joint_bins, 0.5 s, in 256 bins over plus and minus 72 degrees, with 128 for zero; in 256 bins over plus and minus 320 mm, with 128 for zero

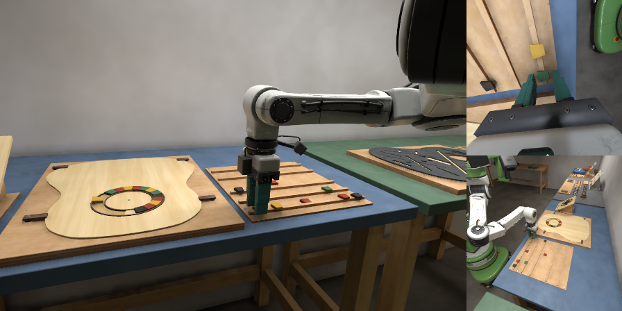R joints 63 76 -107 139 69 -90 -7, 690 -3 15, 0 0 -100, -100 9 0, 34. Torso joints 425. Base. Camera 167 315 295, 87 -42 -27, -43 -90 4

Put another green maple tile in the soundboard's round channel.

128 128 128 128 128 128 128 33 128 128 128 128
